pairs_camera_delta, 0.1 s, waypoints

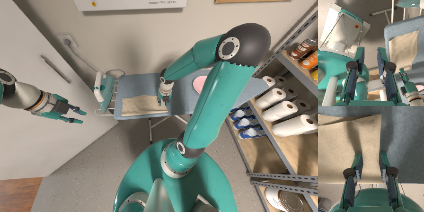R 26 -18 684, -6 51 86, 99 -5 10, 30. L -326 45 433, 12 40 91, 16 -91 38, 24. Camera 1477, 0 -51 -86

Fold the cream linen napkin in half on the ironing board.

R: position x=-5 y=+1 z=+2 rotation rx=-0.1 ry=-0.3 rz=+0.3 grip=-30 | L: position x=+0 y=+0 z=+0 rotation rx=+0.0 ry=+0.2 rz=-0.4
